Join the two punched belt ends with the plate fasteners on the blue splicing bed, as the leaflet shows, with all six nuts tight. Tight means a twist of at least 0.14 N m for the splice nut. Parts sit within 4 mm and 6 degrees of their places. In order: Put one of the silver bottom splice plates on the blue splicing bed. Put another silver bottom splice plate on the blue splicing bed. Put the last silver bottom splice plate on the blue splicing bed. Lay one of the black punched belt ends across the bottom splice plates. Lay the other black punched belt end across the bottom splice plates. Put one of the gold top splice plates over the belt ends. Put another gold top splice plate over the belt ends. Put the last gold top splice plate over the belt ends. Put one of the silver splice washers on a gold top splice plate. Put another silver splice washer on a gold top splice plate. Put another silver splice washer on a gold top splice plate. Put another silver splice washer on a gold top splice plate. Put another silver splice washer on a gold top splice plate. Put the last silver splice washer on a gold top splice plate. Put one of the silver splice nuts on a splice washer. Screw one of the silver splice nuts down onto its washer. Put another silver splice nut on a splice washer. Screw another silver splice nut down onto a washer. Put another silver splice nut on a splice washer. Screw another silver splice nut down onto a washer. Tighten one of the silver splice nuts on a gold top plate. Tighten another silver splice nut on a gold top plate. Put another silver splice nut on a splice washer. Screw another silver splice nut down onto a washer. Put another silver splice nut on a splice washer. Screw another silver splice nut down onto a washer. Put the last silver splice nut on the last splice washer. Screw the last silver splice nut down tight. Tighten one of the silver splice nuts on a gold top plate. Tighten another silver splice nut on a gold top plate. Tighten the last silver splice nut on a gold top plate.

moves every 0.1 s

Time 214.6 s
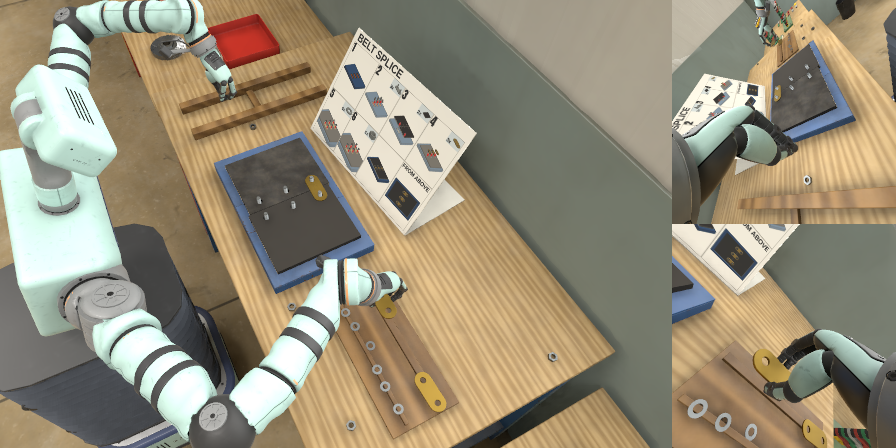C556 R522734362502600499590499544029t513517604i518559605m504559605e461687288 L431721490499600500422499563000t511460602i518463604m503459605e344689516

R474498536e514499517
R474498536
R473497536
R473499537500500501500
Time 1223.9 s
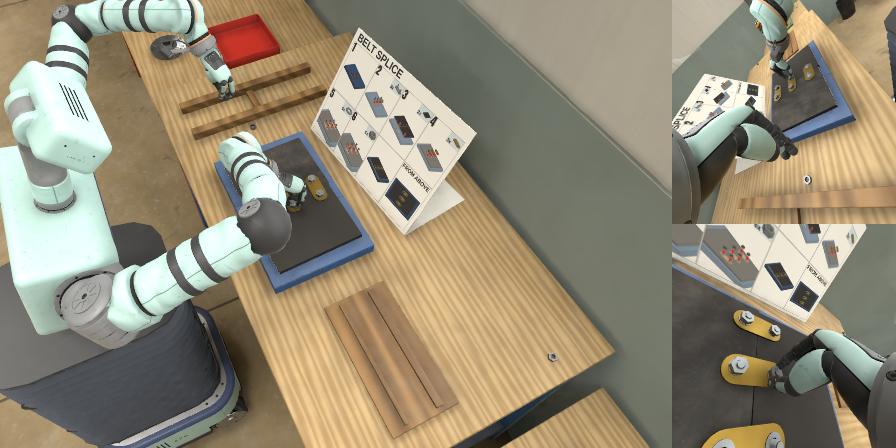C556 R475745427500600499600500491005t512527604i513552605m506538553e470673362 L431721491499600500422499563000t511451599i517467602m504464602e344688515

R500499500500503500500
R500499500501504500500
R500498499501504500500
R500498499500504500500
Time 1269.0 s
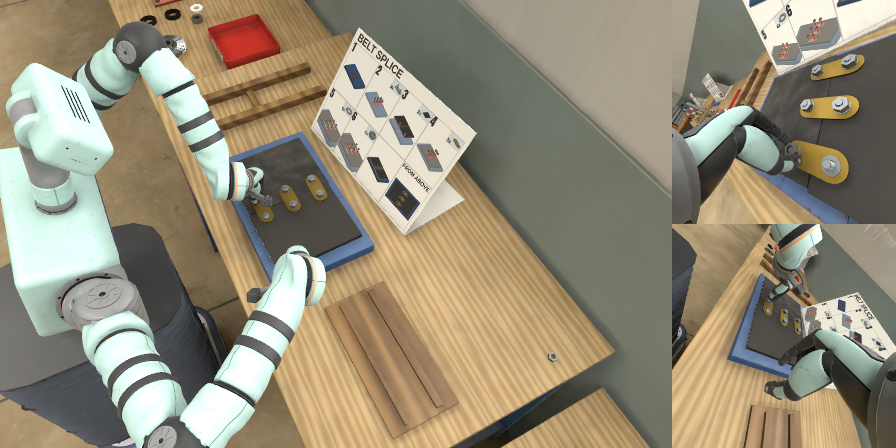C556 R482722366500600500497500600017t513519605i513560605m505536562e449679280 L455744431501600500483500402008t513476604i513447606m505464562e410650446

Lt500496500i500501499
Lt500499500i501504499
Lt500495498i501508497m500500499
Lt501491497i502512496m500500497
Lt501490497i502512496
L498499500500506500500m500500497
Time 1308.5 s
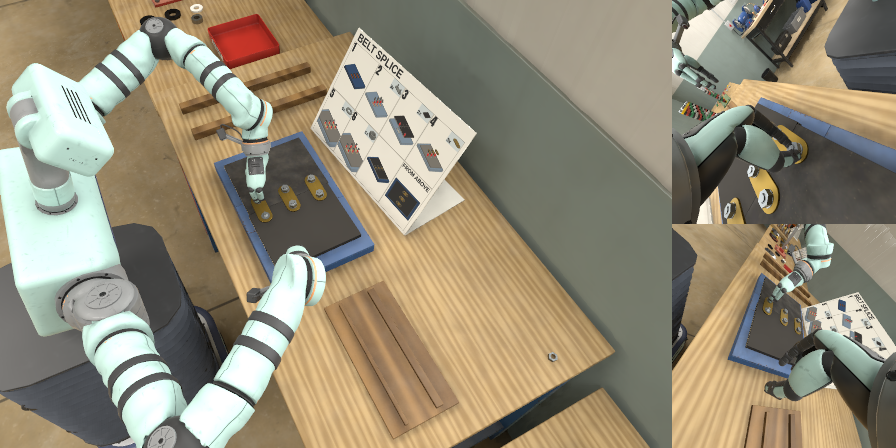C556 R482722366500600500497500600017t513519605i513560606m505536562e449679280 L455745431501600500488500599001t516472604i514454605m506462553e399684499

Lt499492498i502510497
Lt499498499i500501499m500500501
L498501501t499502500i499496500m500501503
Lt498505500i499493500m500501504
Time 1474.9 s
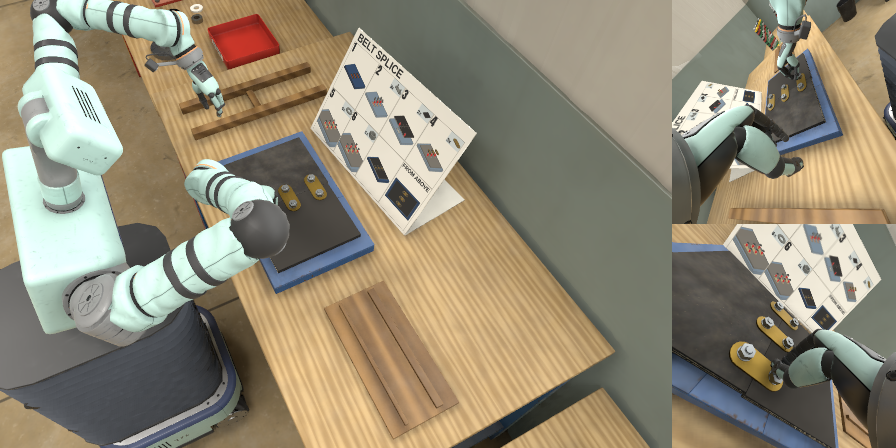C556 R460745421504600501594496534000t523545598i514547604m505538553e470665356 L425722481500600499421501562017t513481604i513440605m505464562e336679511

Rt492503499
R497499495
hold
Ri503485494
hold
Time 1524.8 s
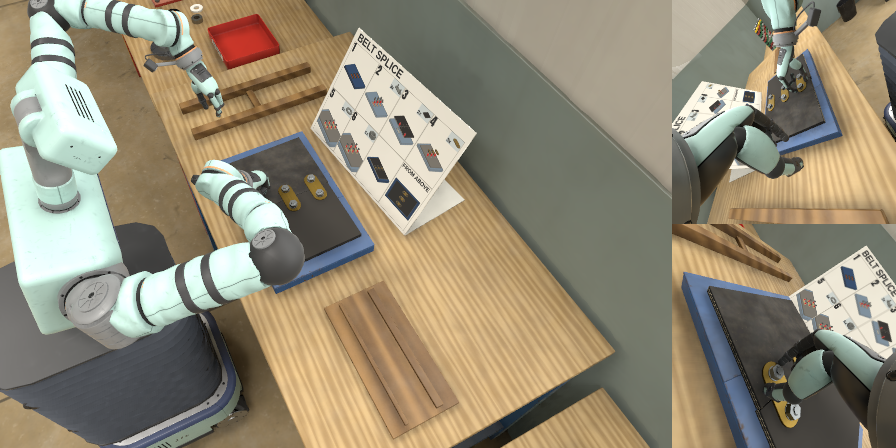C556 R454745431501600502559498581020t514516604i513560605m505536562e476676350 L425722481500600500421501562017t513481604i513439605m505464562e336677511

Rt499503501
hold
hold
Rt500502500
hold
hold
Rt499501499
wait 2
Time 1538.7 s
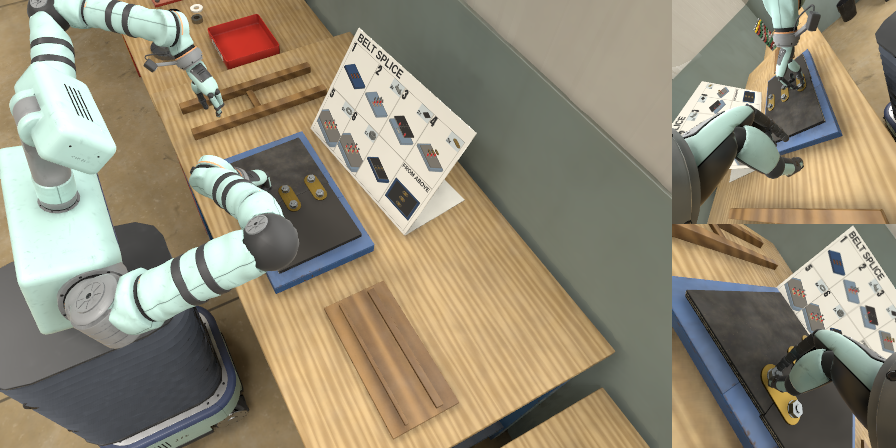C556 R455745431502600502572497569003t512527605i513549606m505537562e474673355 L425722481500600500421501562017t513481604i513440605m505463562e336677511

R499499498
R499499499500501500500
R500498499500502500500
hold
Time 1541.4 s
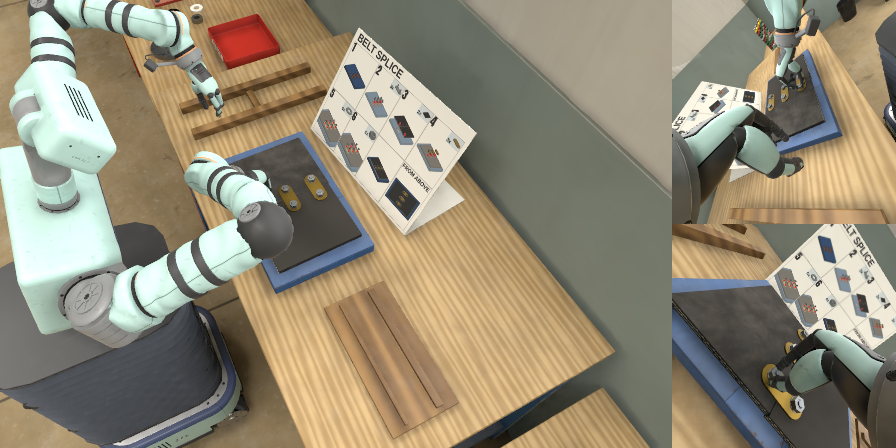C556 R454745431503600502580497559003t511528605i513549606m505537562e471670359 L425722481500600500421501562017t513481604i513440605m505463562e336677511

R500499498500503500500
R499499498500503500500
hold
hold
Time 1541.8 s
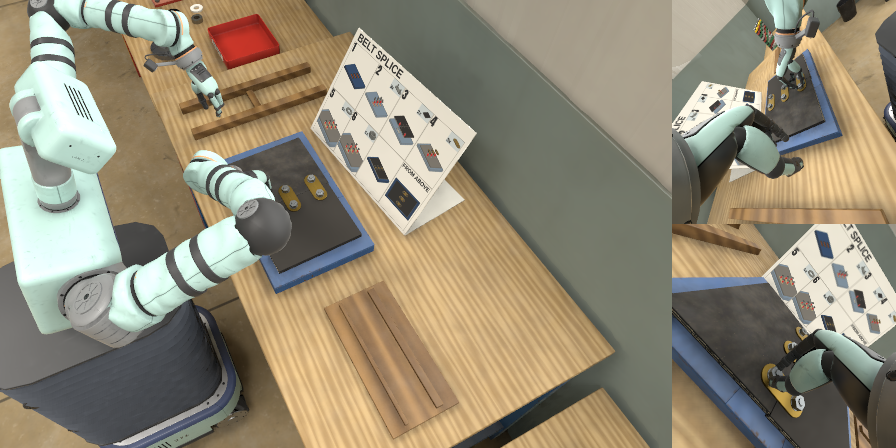C556 R454745431503600501583497556003t511528605i513549606m505537562e471669360 L425722481500600500421501562017t513481604i513440605m505463562e336677511

hold
hold
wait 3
R500499499
hold
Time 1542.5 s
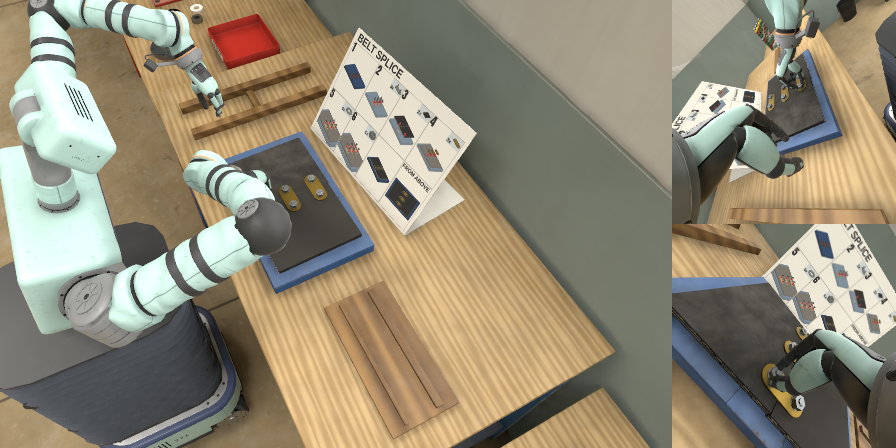C556 R454745431503600501583497556003t511527605i513549606m505537562e471669360 L425722481500600500421501562017t513481604i513440605m505463562e336677511

hold
hold
Rt501502500i500499500
hold
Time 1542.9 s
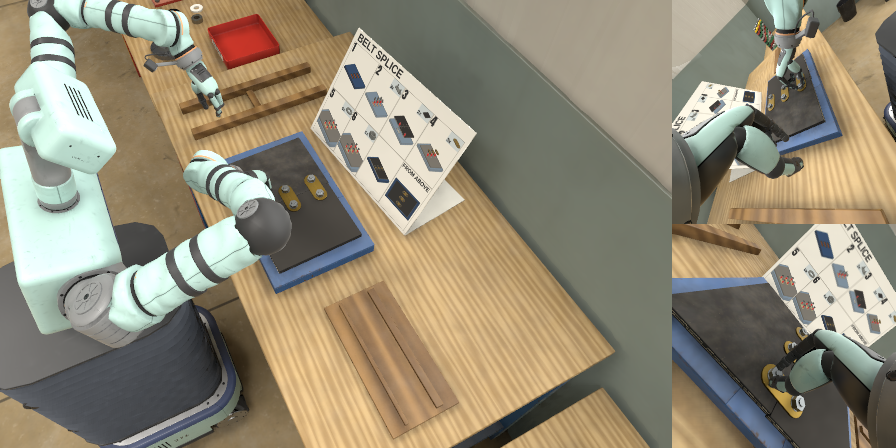C556 R454745431503600501583497556003t511527605i513549606m505537562e471669360 L425722481500600500421501562017t513481604i513440605m505463562e336677511

Rt502503500i501498500
Ri500499499
Rt502504499i500497499
hold
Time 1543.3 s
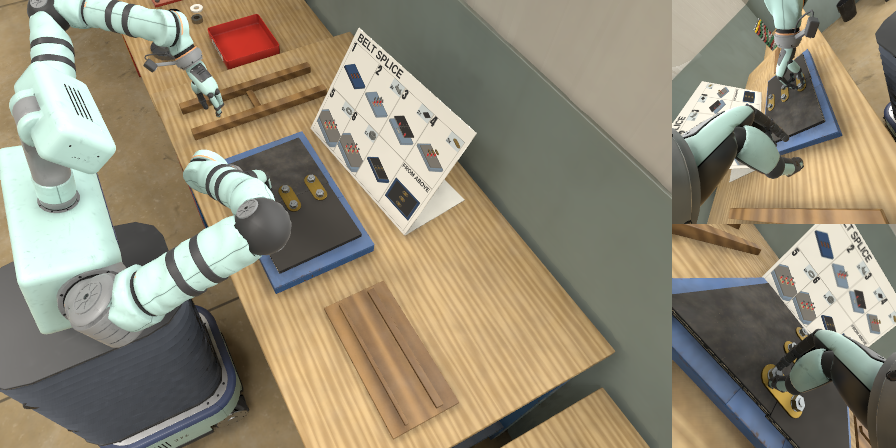C556 R454744431503600501583497556004t511527605i514549606m505537562e471669360 L425722481501600500421501562017t513481604i513439605m505464562e336677511

hold
hold
hold
R499499498500501500500
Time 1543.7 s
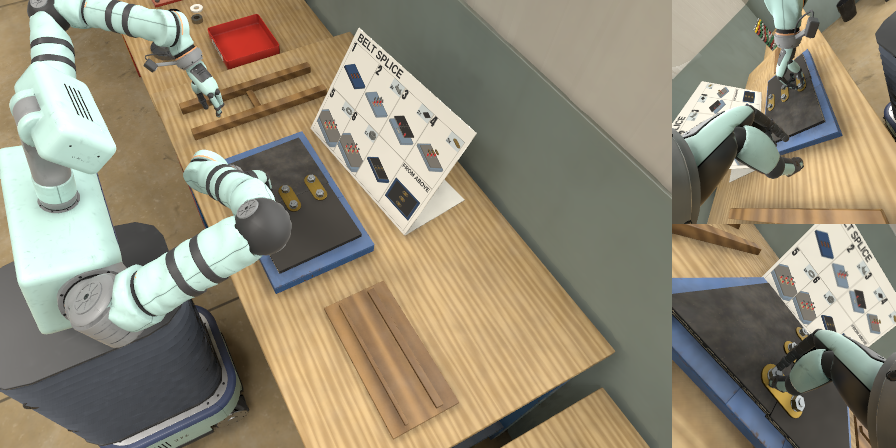C556 R455745431503600501583497556003t511528605i513549606m505537562e471669360 L425722481500600500421501562017t513481604i513439605m505464562e336677511

hold
R500499499501502500500
R500499499501502500500
R500499499500502500500t501502499i500499499
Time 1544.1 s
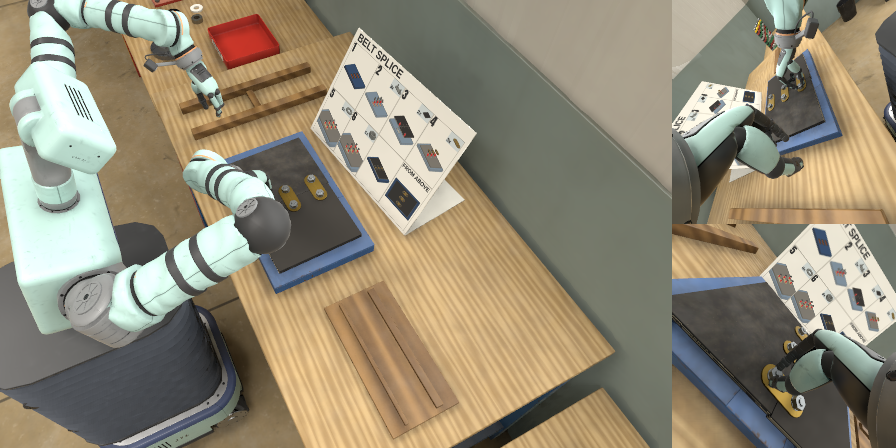C556 R455745431503600502584497554003t511527605i513549606m505537562e470669361 L425722481500600500421501562017t513481604i513440605m505464562e336677511

R499499498t501504499i500497499
R499499498500501500500
hold
Rt502503500
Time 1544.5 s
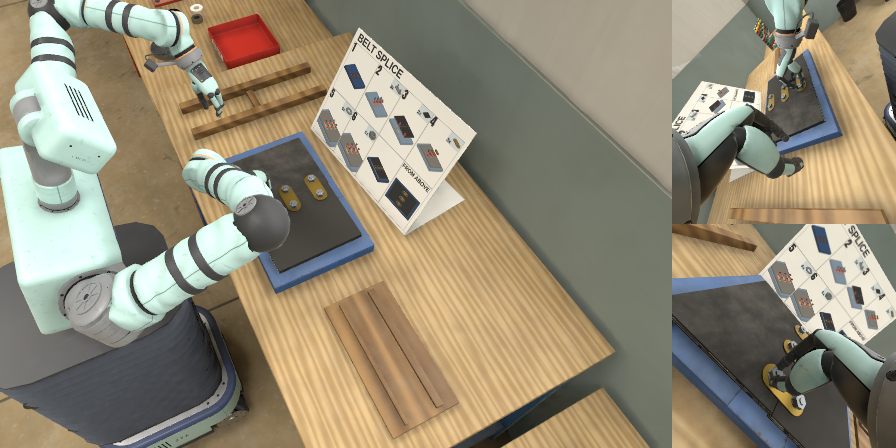C556 R454745431502600501585497553002t511528604i513549606m505537562e470669361 L425722481500600500421501562017t513481604i513440605m505463562e336677511

R500498499
hold
hold
R499499498500501500500i500498500
R499498498500502500500t501503499
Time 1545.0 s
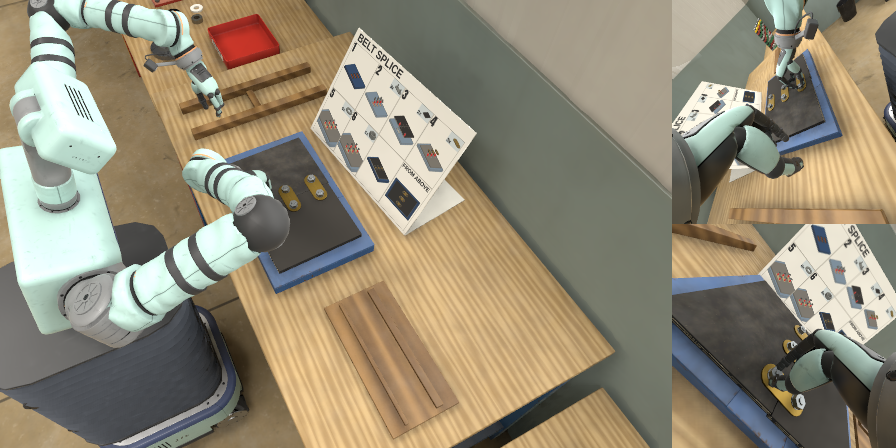C556 R454745431502600501585497552003t511528605i513549606m505537562e470669361 L425722481500600500421501562017t513481604i513440605m505463562e336677511

R499499498500502500500
R499499499500502500500
R500499499500502500500
Rt501502500
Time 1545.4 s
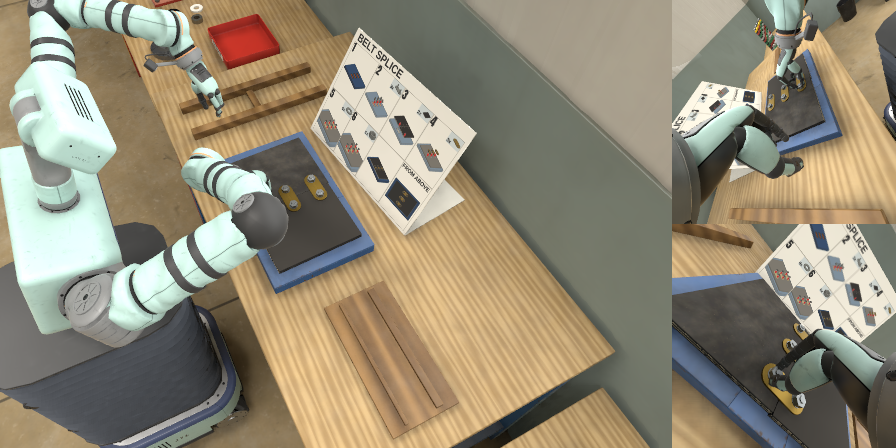C556 R454745431502600501587498550002t512529605i513549606m505537561e469668362 L425722481500600500421501562017t513481604i513440605m505463562e336677511

R499498498500501500500
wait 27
Rt501506498i501493497
Rt501508497i502490496m500500497
Rt501509497
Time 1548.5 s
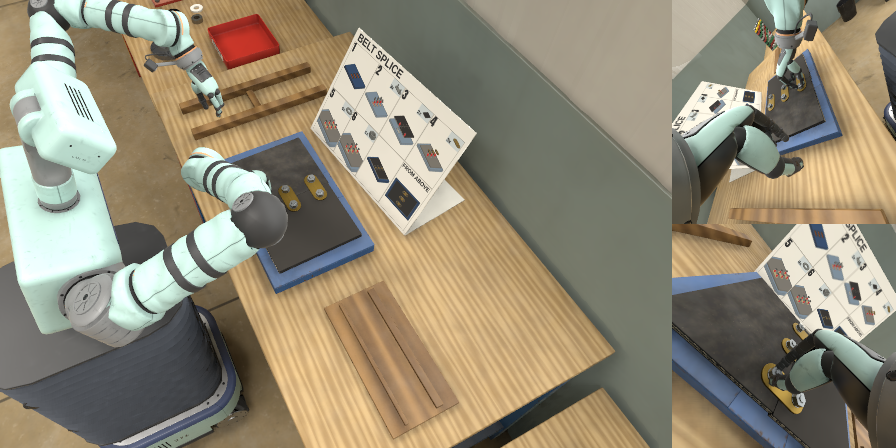C556 R454745431502600501587498549001t511529604i514549605m505537560e469668362 L425722481500600500421501562017t513481604i513440605m505463562e336677511

Ri502489497
Rt502510497m500500497
Ri501489496
Ri501488496m500500497
Rt502511497i502487495
Rt502513496i502486495m500500498
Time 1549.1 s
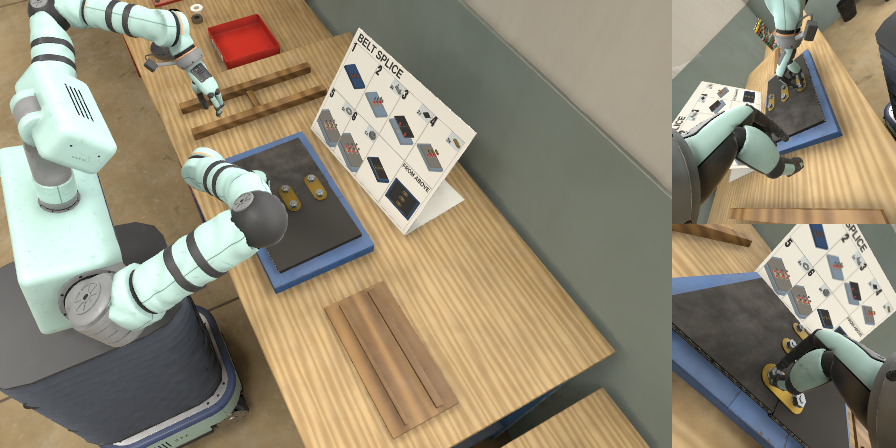C556 R454745431502600501587498549000t511530605i513548606m505537555e469668362 L425722481500600500421501562017t513481604i513440605m505463562e336677511

Rt503514495i503485494m500500498
Rt503515494i503484493m500500498
Rt503517494i503482492m500501498
Rt503516494
hold
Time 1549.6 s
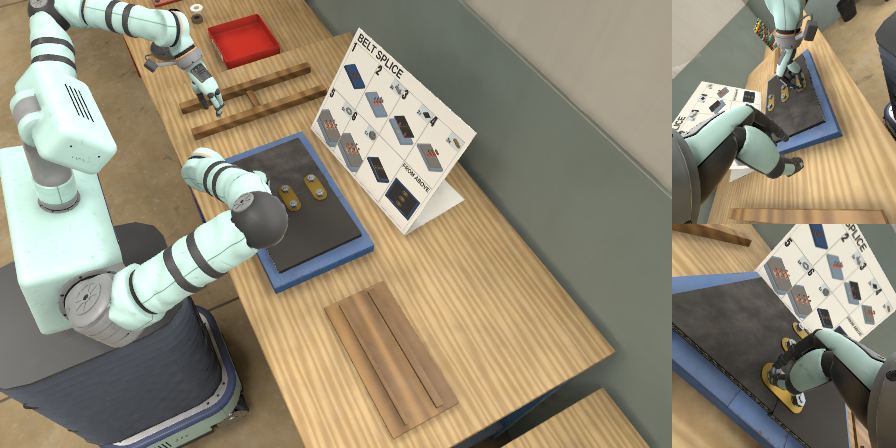C556 R454745431502600501587498549000t511531604i518547606m505538553e469668362 L425722481500600500421501562017t513481604i513440605m505463562e336677511

Rt503516494
hold
hold
Rt505516494
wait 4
Rt506517494i498482492
Rt503508497i498489495
Rt500501500i501500500
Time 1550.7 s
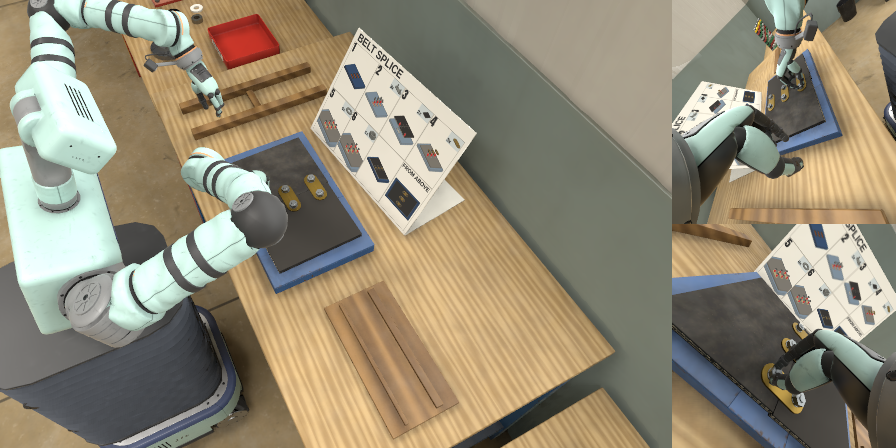C556 R454745431502600501587498549000t512530604i516548606m505538553e469668362 L425722481500600500421501562017t513481604i513440605m505463562e336677511

Rt500499500i503500500
Rt501499500i502501500
Rt501498500i501501500
Rt501498500i501503500
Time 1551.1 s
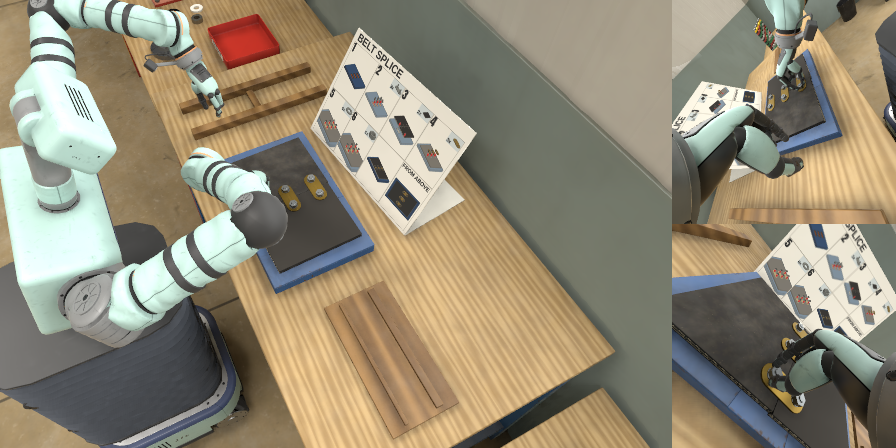C556 R454744431502600501587498549004t512527605i519550606m505538553e469668362 L425722481500600500421501562017t513481604i513440605m505463562e336677511

Rt501492500i499509500m500499504
Rt500491500i496510500m500498506
Rt500493500i495508500m500498506
Rm500500505
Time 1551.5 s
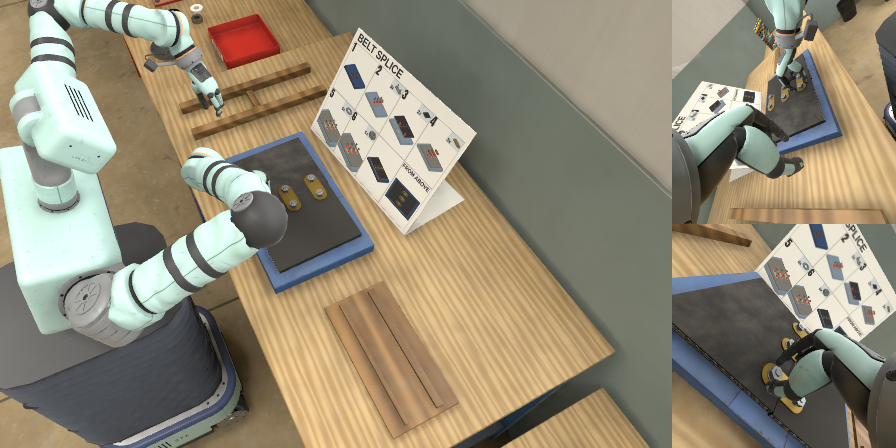C556 R454744431502600501587498549016t512519605i515559606m505536559e469668362 L425722481500600500421501562017t513481604i513440605m505463562e336677511

Ri497501499m500501504
hold
hold
Ri499500500m500500501
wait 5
R500498499
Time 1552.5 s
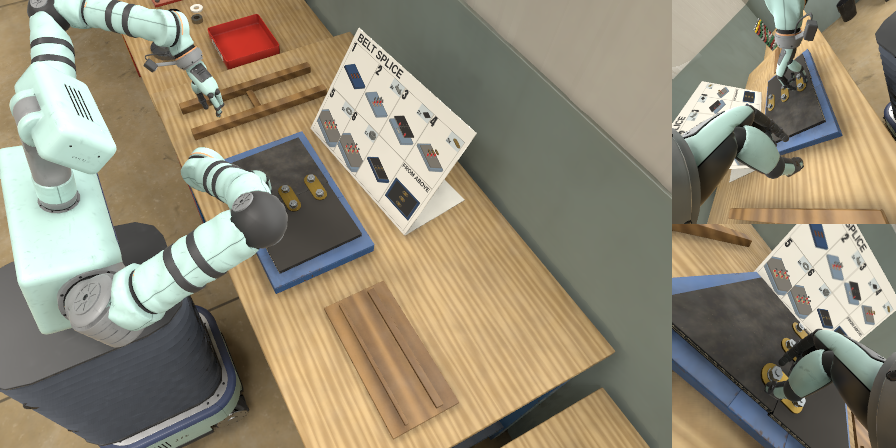C556 R454744431502600501587498549017t512519605i513560605m505537562e469668362 L425722481500600500421501562017t513481604i513440605m505463562e336677511

R499497499
hold
hold
hold
R500499499501493500500
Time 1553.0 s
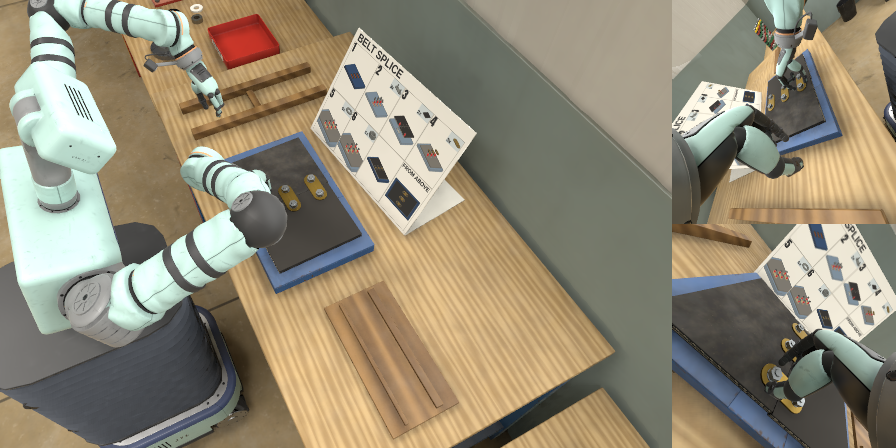C556 R454744431502600501587498549017t512519605i513560605m505537562e469667362 L425722481500600500421501562017t513481604i513440605m505463562e336677511

R500499499501485499500
R500498498500482499500
R499498499500482500500
R499499499500482500500
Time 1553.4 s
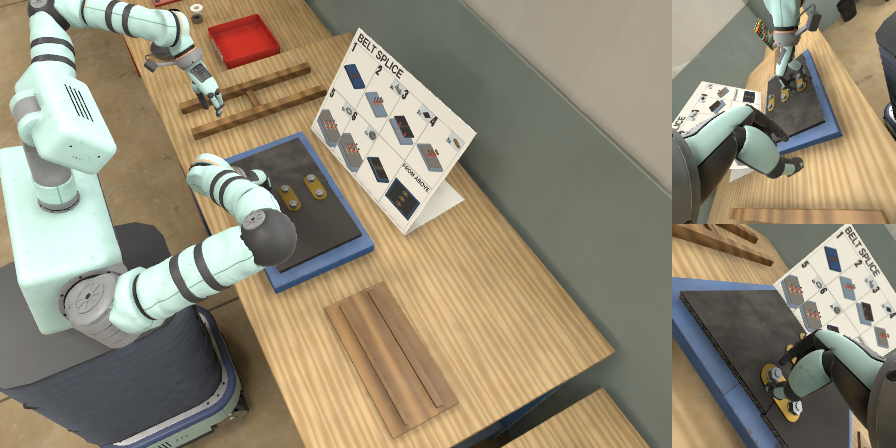C556 R454744431503600502573497569017t512519605i513560605m505537562e473672355 L425722481500600500421501562017t513481604i513440605m505463562e336677511

R499499499500482500500
R499498499500482501500
R500498499501482501500
R500499498501483500500
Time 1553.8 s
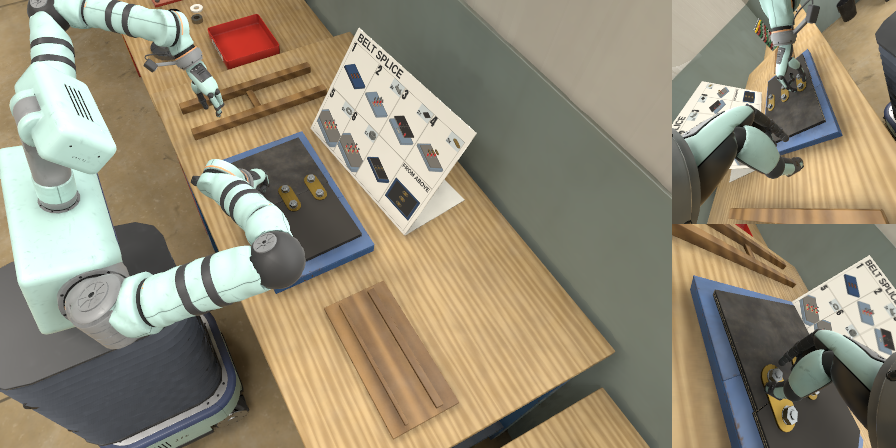C556 R454744431502600502554498584017t512519605i513560605m505537562e477677348 L425722481501600500421501562017t513481604i513440605m505463562e336677511

R500499498500483500500
R499498499500482500500
R499498499500482500500
R499499499500482500500
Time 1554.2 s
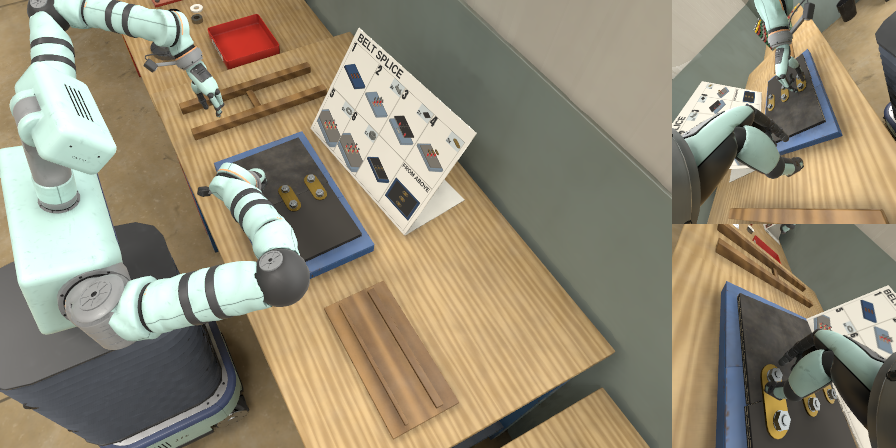C556 R454744431502600502529497596017t512519605i513560605m505537562e478680342 L425722481500600500421501562017t513481604i513440605m505463562e336677511

R499500499500482500500
R499499499500483500500
R500498499500483501500
R499499499500482501500
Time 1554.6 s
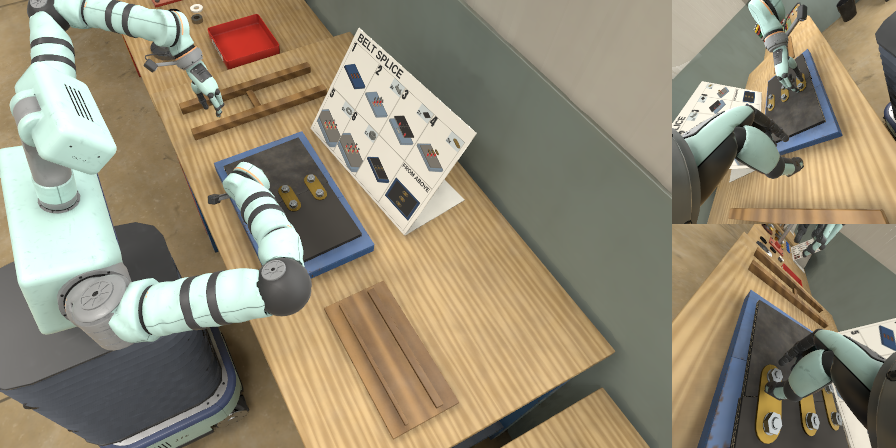C556 R454744431501600502502498600017t512519605i513560605m505537562e479682340 L425722481500600500421501562017t513481604i513440605m505463562e336677511

R499499499500482500500
R500499499500482499500
R499499499501482500500
R499499499500482500500
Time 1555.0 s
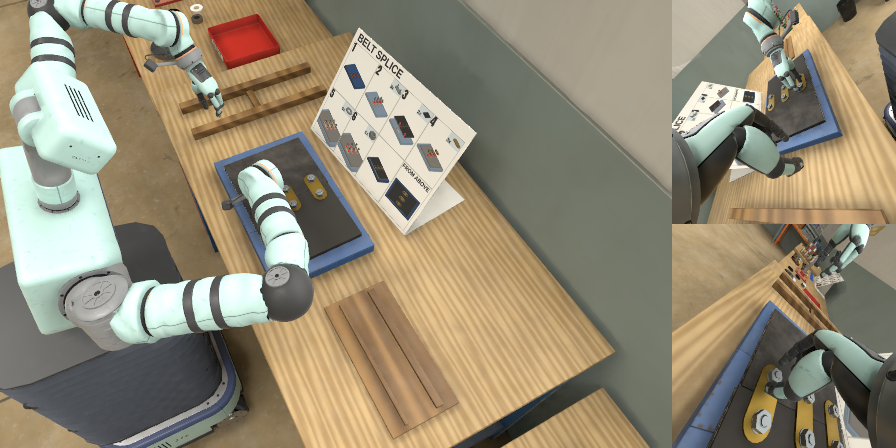C556 R454744431500600503472497596017t512519605i513560605m505537562e480686339 L425722481500600500421501562017t513481604i513440605m505463562e336677511

R499498498500484500500
R499498499500490500500
hold
hold
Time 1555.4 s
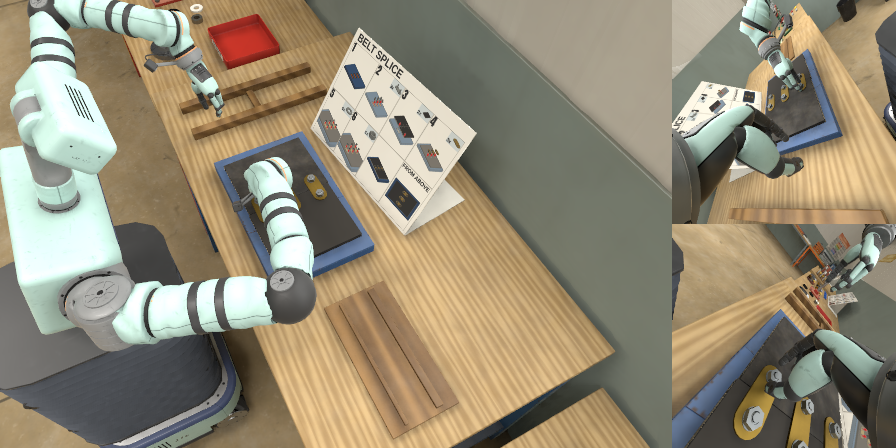C556 R454744431499600502457498590017t512519605i513560605m505537562e480689340 L425722481500600500421501562017t513481604i513440605m505463562e336677511

R499499498
hold
hold
R501499498
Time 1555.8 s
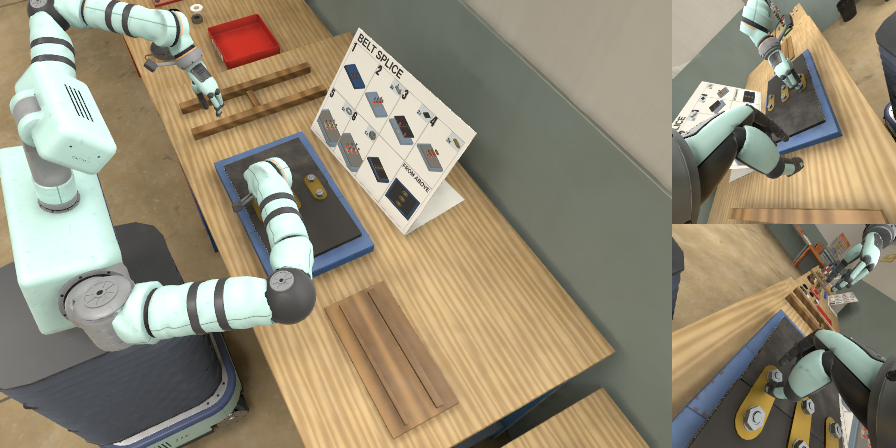C556 R454744431499600502457498590017t512519605i513560605m505537562e480689340 L425722481500600500421501562017t513481604i513440605m505463562e336677511

R501500498
R501500498
R501500498
R501499498
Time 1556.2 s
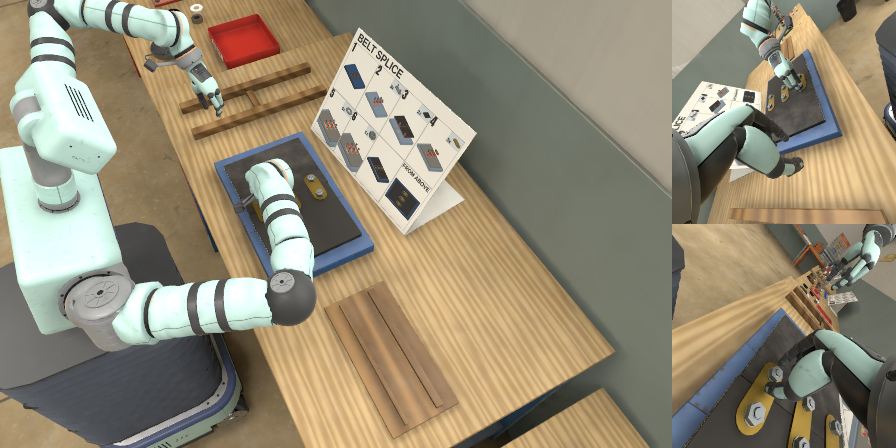C556 R455745431499600502457498590017t512519605i513560605m505537562e480689339 L425722481500600500421501562017t513481604i513440605m505463562e336677511

R500499498
hold
hold
Rt501500500
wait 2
Rt501506500i500495500
hold
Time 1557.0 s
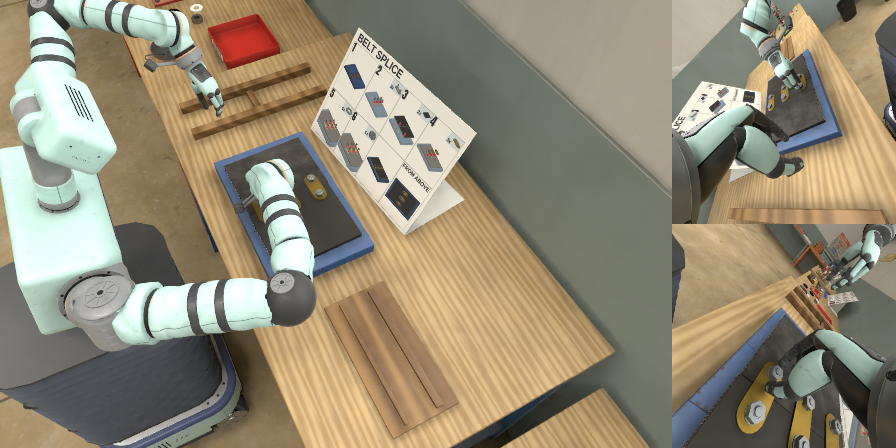C556 R455745431499600502457498590016t513520605i513559605m505537562e480689339 L425722481500600500421501562017t513481604i513440605m505463562e336677511

Ri500495500
Rt500505500i499494500
Rt499505500i499494500
Ri499493499
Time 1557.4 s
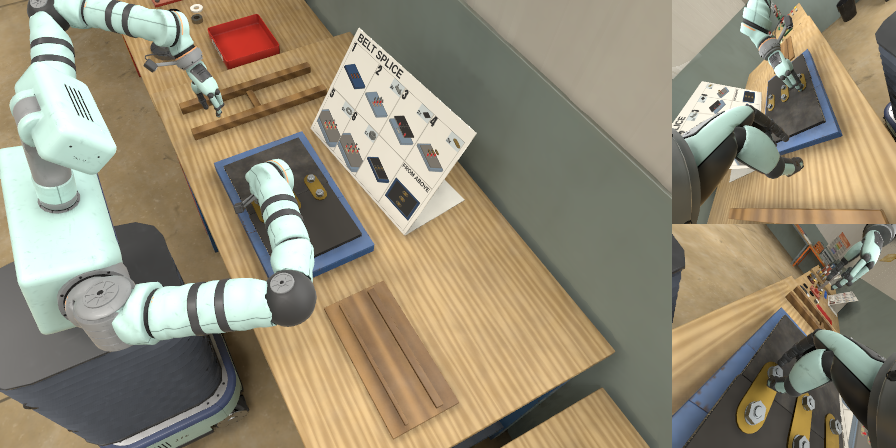C556 R455745430499600502457498590008t513526605i514558606m506535561e480689339 L425722481500600500421501562017t513481604i513440605m505463562e336677511

Rt500505500i500491499
Rt500500499i500491499
R500500500
Ri500491499
Ri500490499
R499499499t499499500
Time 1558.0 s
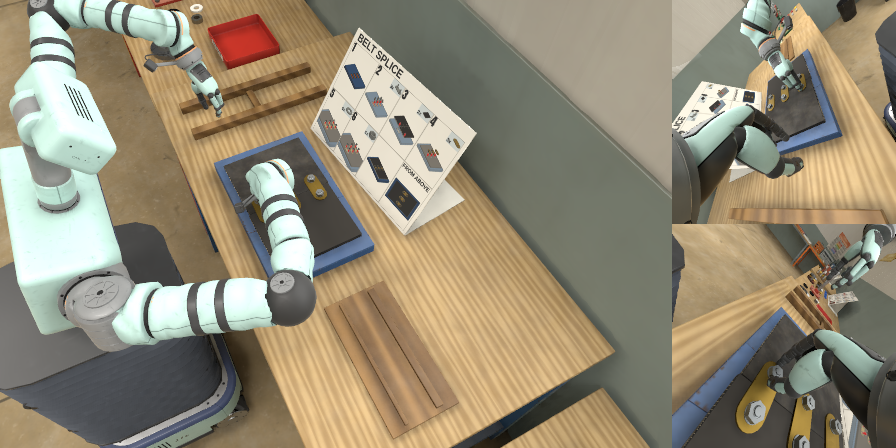C556 R455745431499600502457498590007t513526604i514556607m506535560e480690339 L425722481500600500421501562017t513481604i513439605m506464562e336677511

Ri499489498
Ri500488498
hold
Rt500502500i500490498m499502502
Rt500503499i500490497m499502500
hold
Rm500501499
hold
Rm500501498
Rt500507498i500487496
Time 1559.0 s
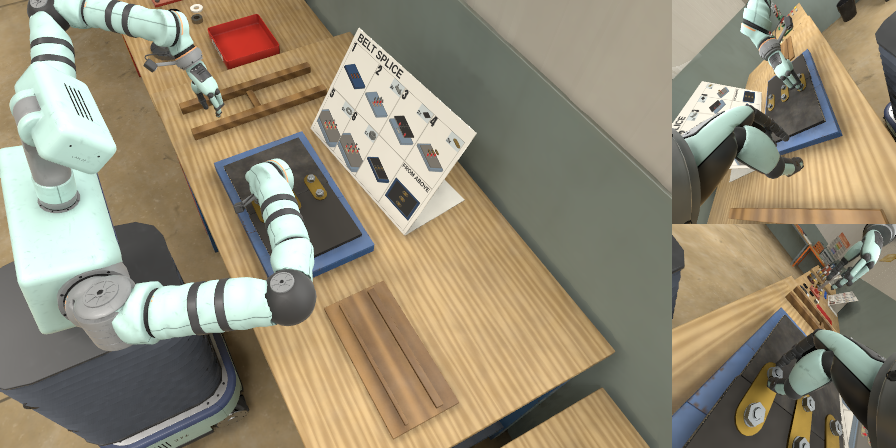C556 R455745431499600502457498590008t513525604i514554607m506537558e480690339 L425722481501600500421501562017t513481604i513439605m506464562e336677511

Rm499500497
Rt501508499
Rt501507499i501487496m499500497
hold
Rm500500498
